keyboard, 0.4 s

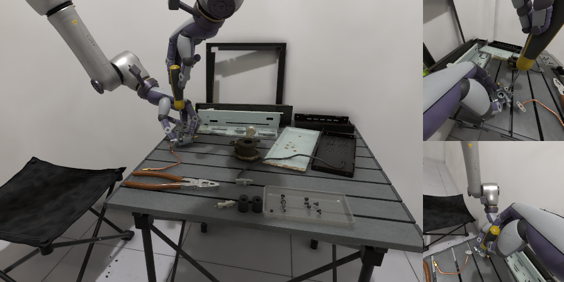R -78 141 663, -19 98 -1, -45 -8 89, 16, tips 14 34 136, 24 69 138, 6 64 136, -11 28 71. L -82 297 710, 19 78 -59, -95 0 -30, 30, tips 17 -29 136, 24 -73 137, 6 -79 137, -11 -28 70. Camera 320, 0 40 91, 100 1 0

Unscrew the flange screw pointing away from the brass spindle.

R> f1 k1 q12 l1 x14 L> x15
